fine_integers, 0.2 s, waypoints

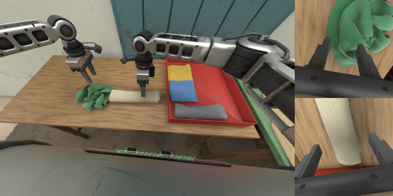R 409 49 884, -13 0 -99, 99 3 -13, 84. L 435 316 910, -7 0 -100, -100 -3 7, 46. Base. Head 5 58. Camera 109 6 1270, 53 5 -85, 9 -100 0
40894,4882,88431,-21183,-21810,1389,8421,43507,31568,91020,22191,-21528,-701,4569,0,0,0,882,10109

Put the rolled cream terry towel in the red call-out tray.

40340,6669,88224,-21670,-22292,657,9221,43624,34667,91314,22553,-21859,-245,4570,-7,1,-2,877,10109
